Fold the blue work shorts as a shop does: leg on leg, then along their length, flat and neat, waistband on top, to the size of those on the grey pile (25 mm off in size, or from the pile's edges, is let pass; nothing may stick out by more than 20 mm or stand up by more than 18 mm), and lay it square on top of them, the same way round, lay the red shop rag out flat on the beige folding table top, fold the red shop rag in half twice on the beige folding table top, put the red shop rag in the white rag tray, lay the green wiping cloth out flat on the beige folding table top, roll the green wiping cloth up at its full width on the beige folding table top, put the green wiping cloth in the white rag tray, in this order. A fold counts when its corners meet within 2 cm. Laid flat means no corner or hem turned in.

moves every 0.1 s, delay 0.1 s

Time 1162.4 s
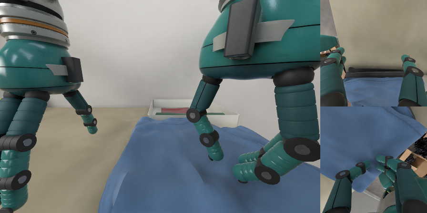C514 R521516281500600500572500430015t500483645i512515646m488515646e587426296 L464522291500600500499500600126t500575645i512426647m488426646e393439286 E500514

hold
hold
hold
R500496500t500497500i500504500m500504500e499494499 L500496499t500497500i500503500m500503500e501493499
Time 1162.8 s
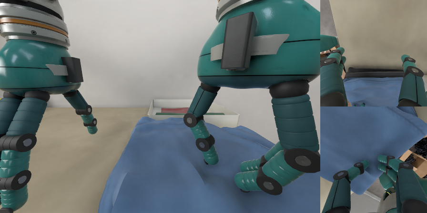C514 R521519281500600500572500430020t500480645i512518646m488517646e586427297 L464522291500600500499500600126t500575645i512426647m488426646e393439286 E500514

R501491500t500488500i500512500m500512500 L501491499t500489500i500511500m500511500
R503488500t500481500i500520500m500520500 L503487498t500488500i500512500m500512500
R505487500t500475500i500525500m500526500 L504486496t500489500i500511500m500511500
R506486502t500473500i500528500m500528500 L505485496t500492500i500511500m500511500
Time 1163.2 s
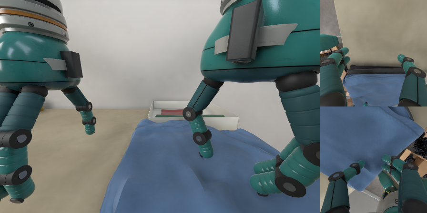C514 R521522274500600500571500429046t500467645i512531646m488531647e586433287 L463525284500600500500500600111t500564646i512437647m488437647e392443280 E500514

R508488503500499500500t500472500i500528500m500529500 L506487494t500494500i500511500m500512500
R511490506501494500500t500472500i500528500m500528500 L510488493t500495500i500511500m500511500
R516491510502488499500t500481501i500521500m500521500 L513490492t500494500i500511500m500511500
R522493515503486499500t500489500i500513499m500513499e525500484 L518491491t500493500i500511500m500512500
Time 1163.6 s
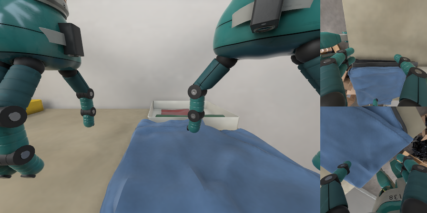C514 R525517276500600501575501434114t500433646i512565647m488565647e593431283 L467519282500600500500500600091t500557646i512449647m488449647e395440281 E500514

R525494518503485499500t500494499 L521492491t500492500i500511500m500512500
R525495518503485499500i500502500 L523494491t500492500i500511500m500512500e525491512
R523496517503486500500 L523496491t500491500i500512500m500512500
R519499514503488499500t500499500 L522500492t500491500i500512500m500512500
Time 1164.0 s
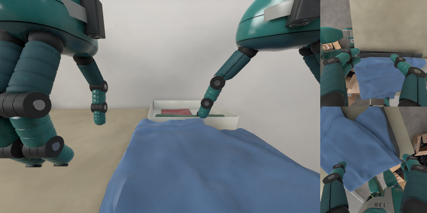C514 R535514284500600506588502453126t500425645i512574646m488573646e604431275 L476516277499600500500500600069t500548646i512462647m488463647e404436285 E500514

R515501511504489498500 L520502493t500491500i500512500m500512500
R512500510504490498500 L520503494t500490500i500513500m500512500
R511500510504490499500 L520505494t500488500i500506500m500506500
R510500510504490499500 L521508495t500488500i500506500m500506500
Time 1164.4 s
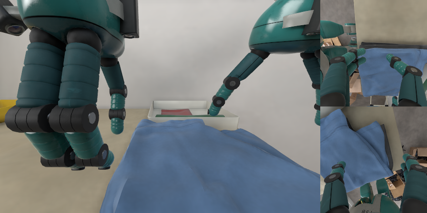C514 R542514289501599511595503468126t500425645i512574647m488574646e612434270 L485517274499600500500500600044t500537646i512476647m488476647e415436290 E500514

R507500509504491499500 L520510495t500487500i500504500e526502508
R502500506503492499500e507519503 L515509497t500498499i500503499
R500500504502494499500e511539509 L510506498t500495498i500506498m500505498
R503500504502498500500e510540506 L507505499t500497500i500501500m500501500
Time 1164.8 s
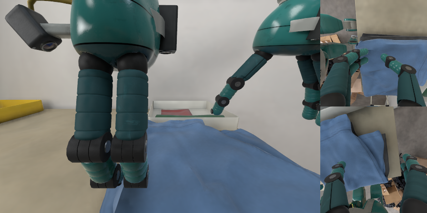C514 R544514292500599516598502481126t500425645i512574647m488574646e615439269 L493521272499600500500500600029t500526646i512480647m488480647e426437294 E500514

Lt500493499i500503499m500503499
R501500500501500500500 Lt500491498i500505499m500505499
R500500499 Lt500498500i500499500m500499500
Lt500500501
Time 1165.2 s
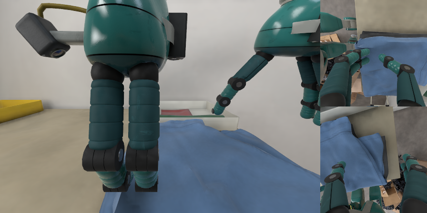C514 R545514293500598517598503482126t500425645i512574647m488574646e618449270 L494522272500600500500500600017t500518644i512484645m488485646e428438295 E500514

Li500496501
L500502501
L500503501
L500504501
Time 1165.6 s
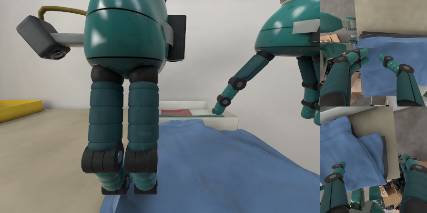C514 R545514293500598517598503482126t500425645i512574647m488574646e618449270 L494523272500600500500500600022t500520645i512481646m488482646e428438295 E500514

L500505501
L500505501
L500504500
L500504500
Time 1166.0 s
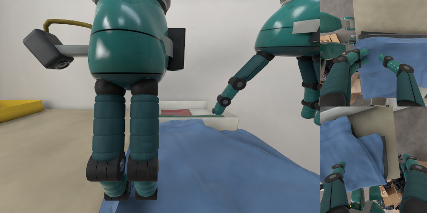C514 R545514293500598517598503482126t500425645i512574647m488574646e618449270 L494524273500600500500500600022t500520645i512481646m488481646e428439295 E500514

L500504500
L500504501
L500504501
L500504500
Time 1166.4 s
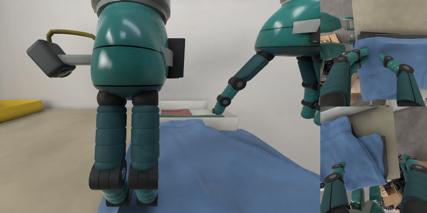C514 R545514293500598517598503482126t500425645i512574647m488574646e618449270 L494526273500600500500500600022t500520645i512481646m488481646e428440296 E500514

L500504500
L500504500
L500504500
L500504500
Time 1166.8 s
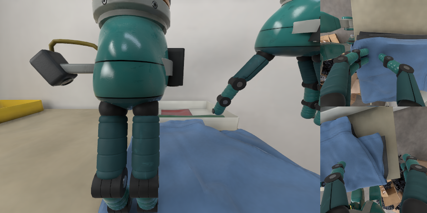C514 R545514293500598517598503482126t500425645i512574647m488574646e618449270 L494528273500600500500500600022t500520645i512481646m488481646e429442296 E500514

L500504500
L500504500
L500505500
L500505500
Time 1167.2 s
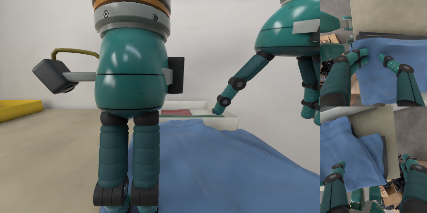C514 R545514293500598517598503482126t500425645i512574647m488574646e618449270 L494530273500600500500500600022t500520645i512481646m488481646e429443297 E500514

L499505500
L499505500
L499505500i500500501m500499501
L499499500
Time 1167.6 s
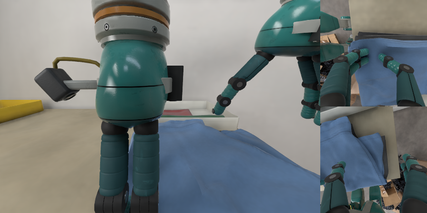C514 R545514293500598517598503482126t500425645i512574647m488574646e618449270 L494531273500600500500500600022t500520645i512481646m488481646e429444297 E500514

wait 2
Li500499500
hold
Lt500501500
hold
L499502500
L498502500
hold
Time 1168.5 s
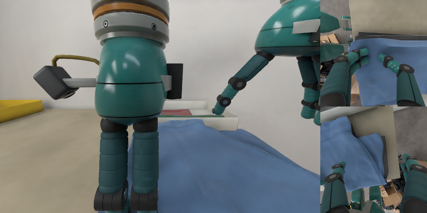C514 R545514293500598517598503482126t500425645i512574647m488574646e618449270 L494531273500600500500500600022t500520645i512481647m488481647e429444297 E500514

L498502499
L497502499
L496501500t500500501i500499500
L496501500
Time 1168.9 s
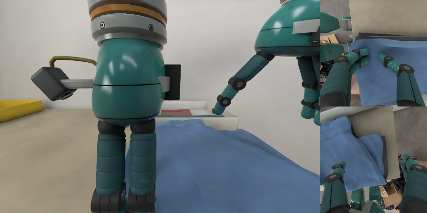C514 R545514293500598517598503482126t500425645i512574647m488574646e618449270 L494531273500600500500500600022t500520645i512481647m488481647e429444297 E500514

L496502500
L496501500
L496501499
L496501499
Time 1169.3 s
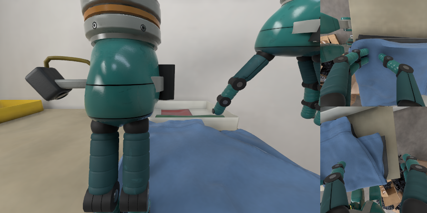C514 R545514293500598517598503482126t500425645i512574647m488574646e618449270 L492531273500600500500500600022t500520646i512481646m488481647e427444297 E500514

L496501499m500498500
L495501500
L495501500
L496501500t500501499
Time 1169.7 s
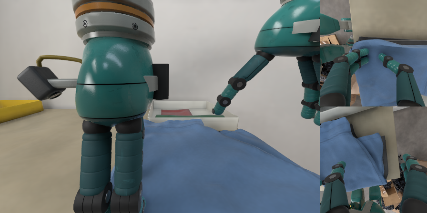C514 R545514293500598517598503482126t500425645i512574647m488574646e618449270 L491531273500600500500500600022t500520646i512481646m488481646e426444296 E500514

L496501500
L496501500
hold
hold
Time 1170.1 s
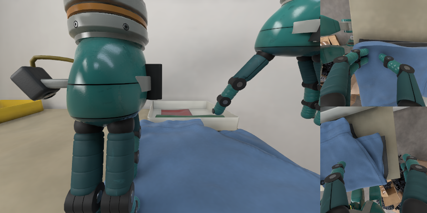C514 R545514293500598517598503482126t500425645i512574647m488574646e618449270 L490531273500600500500500600023t500521645i512481646m488480646e424444296 E500514

L499501500t500496499i500503499m500503499
Lt500492498i500506498m500506498
Lt500490497i500508498m500508498
hold
Lt500497500i500503500m500503500
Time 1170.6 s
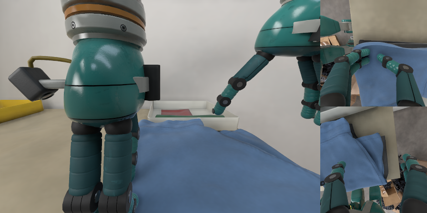C514 R545514293500598517598503482126t500425645i512574647m488574646e618449270 L489531273500600500500500600013t500515644i512485645m488485645e424444296 E500514

Lt500500501i500500501m500500501
Lt500502501
Lt500502501
hold
Lt500502501i500499501m500499501
hold
Lt500502501
L499501500
L498501500
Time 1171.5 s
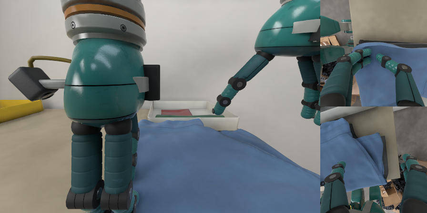C514 R545514293500598517598503482126t500425645i512574647m488574646e618449270 L489531273500600500500500600010t500514644i512487646m488487646e424444296 E500514

L497501500
L497501500i500499500m500499501
L497501500
hold
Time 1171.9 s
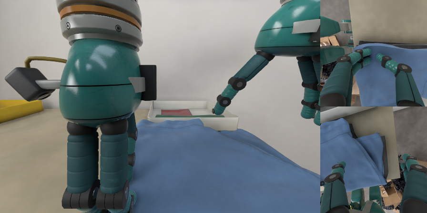C514 R545514293500598517598503482126t500425645i512574647m488574646e618449270 L488531273500600500500500600011t500515645i512487646m488487646e423444296 E500514

L498501500
hold
hold
Lm500499500
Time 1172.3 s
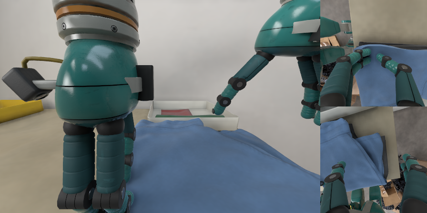C514 R545514293500598517598503482126t500425645i512574647m488574646e618449270 L488531273500600500500500600012t500515645i512486646m488487646e422444296 E500514

Lt500505501i500495501m500494501
Lt500516501i500484501m500483501
Lt500524501i500475501m500475501
Lt500524500i500476500m500474500
Lt500520499i500478499m500477499
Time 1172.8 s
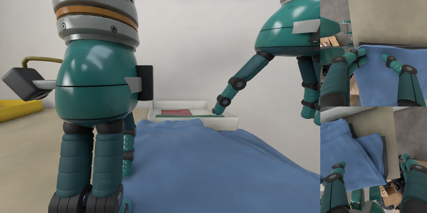C514 R545514293500598517598503482126t500425645i512574647m488574646e618449270 L488531273500600500500500600041t500531646i512472647m488474646e422444296 E500514

Lt500515499i500483498m500480499
Lt500510499i500486498m500483499
Li500491499m500486500
L500500498t500499500i500501500m500498501
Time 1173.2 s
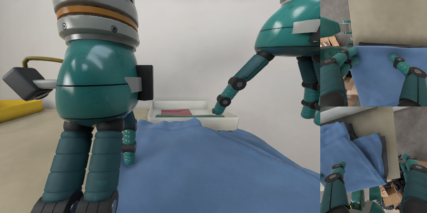C514 R545514293500598517598503482126t500425645i512574647m488574646e618449270 L488531273500600500500500600075t500548645i512453645m488457645e422444296 E500514

Lt500490500i500510501m500508501
L500499499t500485500i500514501m500514500
L500498500t500486500i500512501m500512500
L500497501i500509500m500510500
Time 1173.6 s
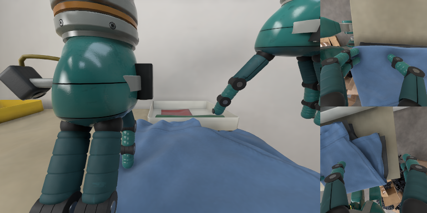C514 R545514293500598517598503482126t500425645i512574647m488574646e618449270 L488531273500600500500500600060t500539645i512461646m488463646e422444295 E500514

L500497501t500495500i500507500m500507500
L500497501t500497500m500505500
L500496501i500504500m500504500
L500494501
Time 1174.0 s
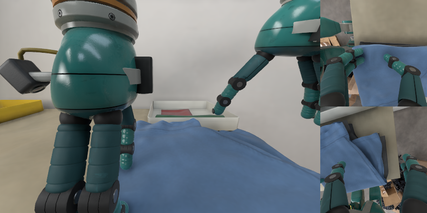C514 R545514293500598517598503482126t500425645i512574647m488574646e618449270 L488529273500600500500500600045t500532645i512469646m488471646e422443295 E500514

L499491500t500502501i500498501m500496501
L499489500t500511501i500489501m500486501
L499487499i500489500
L499487499
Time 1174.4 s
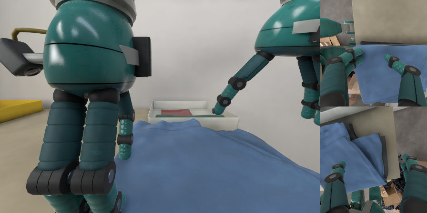C514 R545514293500598517598503482126t500425645i512574647m488574646e618449270 L487525273500600500500500600054t500537646i512465647m488465647e421441294 E500514

L499489500
L497491501
L494494502e493493495
L488496502
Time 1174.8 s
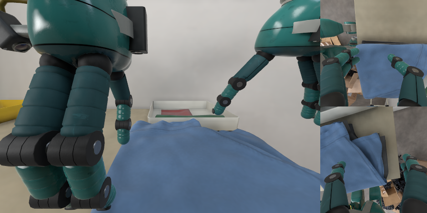C514 R545514293500598517598503482126t500425645i512574647m488574646e618449270 L486520273500600500500500600066t500542646i512459646m488459647e418438292 E500514

L482497503
L477498503
L475499504
L477501504
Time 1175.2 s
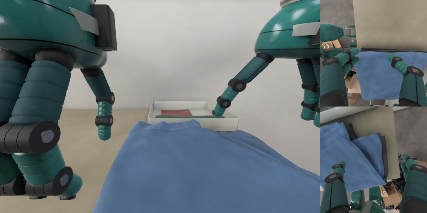C514 R545515293500598517598503482126t500425645i512574647m488574646e618449270 L478520274500600500500500600066t500542646i512459646m488459647e410437288 E500514

L480503504
L482508504
L483512505e486503491
L488513503499501500500e499482490
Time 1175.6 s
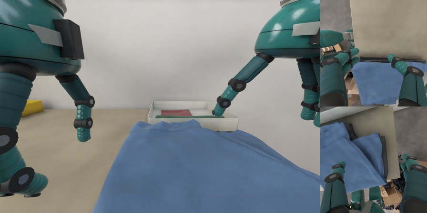C514 R545515293500598517598503482126t500425645i512574647m488574646e618449270 L469522276500600500500500600066t500542646i512459646m488459647e399440283 E500514

L491510503500501500500e514458487
L493504503501499500500e516460488
L496501502
hold
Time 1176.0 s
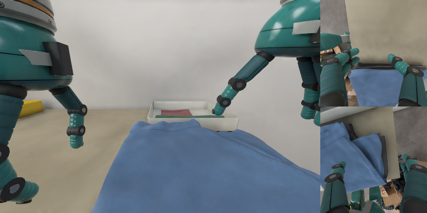C514 R545515293500598518598503482126t500425645i512574647m488574646e618449270 L465525278500600500500500600066t500542646i512459646m488459647e401427279 E500514

hold
L501499501t500499500i500501500m500501500
L503496504t500491500i500509500m500509500
L506493508t500488500i500512500m500512500
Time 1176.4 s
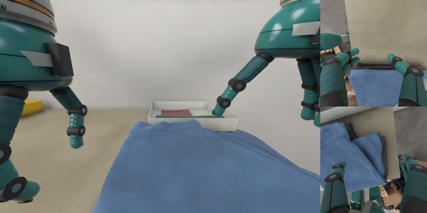C514 R545515293500598517598503482126t500425645i512574647m488574646e618449270 L465525278500600500500500600065t500542646i512459646m488459647e402427278 E500514

L510489514t500488500i500512500m500512500
L513487518t500487500i500512500m500512500
L515489519t500488500i500512500m500512500e514494504
L515493519t500496499i500503500m500503499
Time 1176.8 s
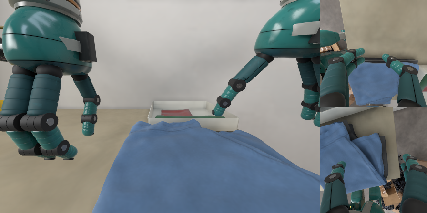C514 R545515293500598517598503482126t500425645i512574647m488574646e618449270 L470521285500600500500500600036t500527646i512473647m488473647e404425279 E500514

L516497518t500497500i500502500m500503500
L517499517t500497499i500501499m500502499
L520500518t500492498i500506499m500506499
L523501519t500499500i500501500m500501500
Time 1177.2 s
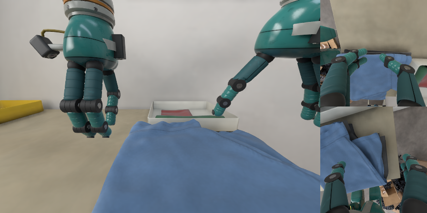C514 R545515293500598517598503482126t500425645i512574647m488574646e618449270 L477519293500600499500501600027t500521645i512477646m488478646e411425282 E500514

L523503519t500497499i500503499m500503499e524503511
L521504518t500502501i500501501m500501501
L519504516t500497500i500502500m500502500
L516504513t500494498i500504499m500504499
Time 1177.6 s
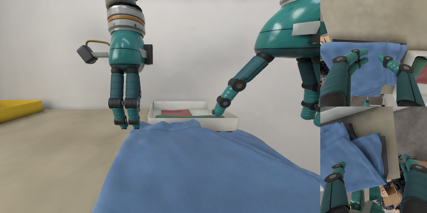C514 R545515293500598517598503482126t500425645i512574647m488574646e618449270 L487520301500600499500501600021t500519645i512480646m488481646e421427287 E500514

L511505510t500501500i500501500m500500501
L507507506i500499501m500499501
L504510504t500505502i500498501m500498501
L503512504
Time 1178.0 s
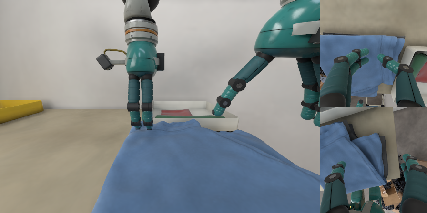C514 R545515293500598517598503482126t500425645i512574647m488574646e618449270 L492523304500600499500501600020t500518645i512481646m488481647e426430290 E500514

L502511503
L502508501
L501504500
hold
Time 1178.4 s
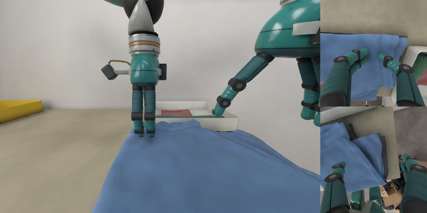C514 R545515293500598517598503482126t500425645i512574647m488574646e618449270 L493527305500600500500500600022t500520646i512481647m488481647e428433292 E500514

hold
L500500500
L500501500
L500503500e504498499
L500503500
L500503500
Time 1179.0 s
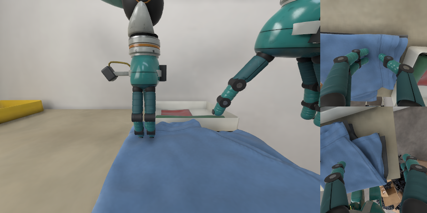C514 R545515293500598517598503482126t500425645i512574647m488574646e618449270 L493528305500600500500500600022t500520646i512481647m488481647e429432292 E500514

L500502500
L500504499
L500504499
L500503500
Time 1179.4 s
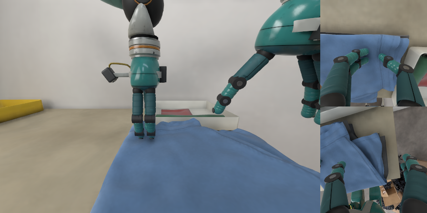C514 R545514293500598517598503482126t500425645i512574647m488574646e618449270 L493529305500600500500500600022t500520646i512481647m488481647e429432292 E500514

L500503500
L500503500
L500503500
L500503500
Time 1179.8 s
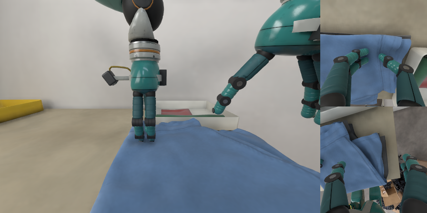C514 R545514293500598517598503482126t500425645i512574647m488574646e618449270 L493530305500600500500500600022t500520646i512481647m488481647e430433293 E500514

L501503500
L501503500
L500504501
L500500500
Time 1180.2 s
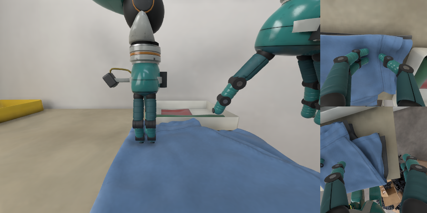C514 R545514293500598517598503482126t500425645i512574647m488574646e618449270 L493531305500600500500500600022t500520646i512481646m488482646e430434293 E500514

hold
hold
Lm500499500
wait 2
L500501501
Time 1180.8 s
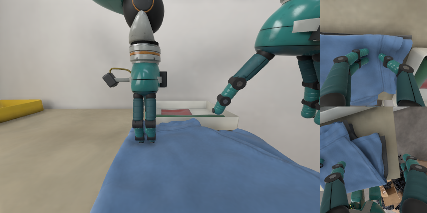C514 R545514293500598517598503482126t500425645i512574647m488574646e618449270 L493531305500600500500500600022t500520646i512481646m488481646e430434293 E500514

L500501502
L500501502i500500501m500499501
L500501503t500500499m500499501
L500501503
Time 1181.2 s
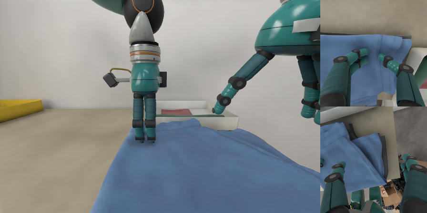C514 R545514293500598517598503482126t500425645i512574647m488574646e618449270 L493531306500600500500500600023t500520646i512480647m488480647e430434293 E500514

L500501504i500501500
hold
L500502503i500502499m500501500
L500502504t500500501
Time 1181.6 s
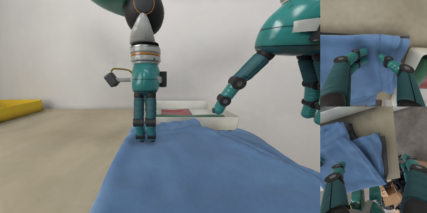C514 R545514293500598517598503482126t500425645i512574647m488574646e618449270 L493531307500600499500501600023t500520645i512480647m488479647e430434294 E500514

L500501504i500502499m500502500
L500502504
L500502504m500503499
L500501504
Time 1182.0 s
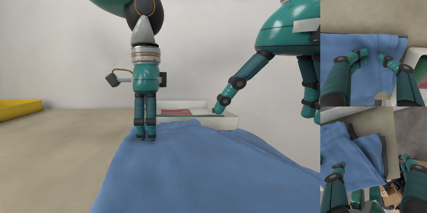C514 R545514293500598517598503482126t500425645i512574647m488574646e618449270 L493531308500600499500501600022t500520646i512481647m488480647e430435294 E500514

L500501503t500501500i500501500
L500501504
L499501504
L499501504
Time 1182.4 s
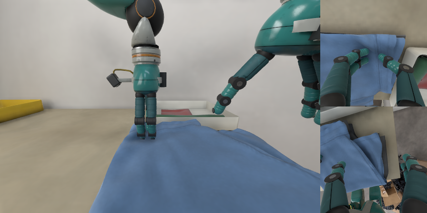C514 R545514293500598517598503482126t500425645i512574647m488574646e618449270 L493531310500600499500501600022t500520645i512481647m488481646e430435294 E500514

hold
Lt500501500
Lm500501500
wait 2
Lt500501500
hold
L500501501
L500501502
L500501502
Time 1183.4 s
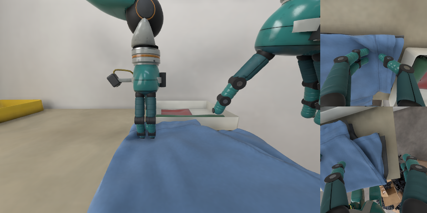C514 R545514293500598517598503482126t500425645i512574647m488574646e618449270 L493531310500600500500500600022t500520645i512481647m488481646e430436294 E500514

L500501502t500501501
L500501502
L500501503
L500501503
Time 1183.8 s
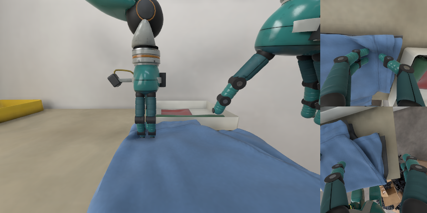C514 R545514293500598517598503482126t500425645i512574647m488574646e618449270 L493531311500600500500500600022t500520646i512481647m488481647e430436294 E500514

L501501503
L501501504
L500501504t500501500
L500501503
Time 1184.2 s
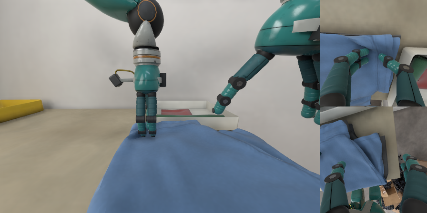C514 R545514293500598517598503482126t500425645i512574647m488574646e618449270 L493531313500600500500500600022t500520646i512481647m488481646e430436295 E500514

L500501503
Li500499500
hold
hold
